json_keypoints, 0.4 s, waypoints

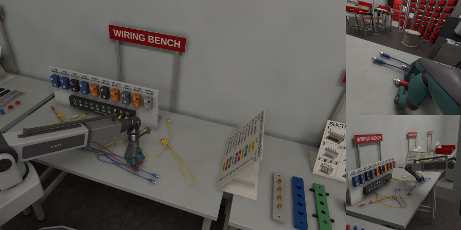R 567 -250 -1, 10 -42 -90, -97 -24 0, 10, tips 17 27 104, 18 69 106, 6 37 87, -9 31 78, -18 32 70. Base. Camera -165 -916 1047, 68 45 -58, 58 -81 6
{"arm": {"points": [554.6, -199.3, 107.4, 581.9, -246.6, -0.5, 552.4, -253.9, -0.5], "thumb": [17.1, 27.2, 103.8], "index": [17.8, 68.7, 105.6], "middle": [5.9, 36.6, 86.7], "ring": [-9.1, 31.0, 78.4], "little": [-18.4, 32.3, 70.0]}, "base": [0.0, 0.0, 0.000]}

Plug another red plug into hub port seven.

{"arm": {"points": [553.7, -199.1, 101.3, 579.7, -246.6, -6.7, 552.9, -253.3, -6.7], "thumb": [17.3, 30.1, 103.7], "index": [17.3, 64.8, 104.5], "middle": [5.8, 36.8, 87.0], "ring": [-9.2, 31.0, 78.1], "little": [-18.2, 32.5, 70.4]}, "base": [0.0, 0.1, 0.000]}
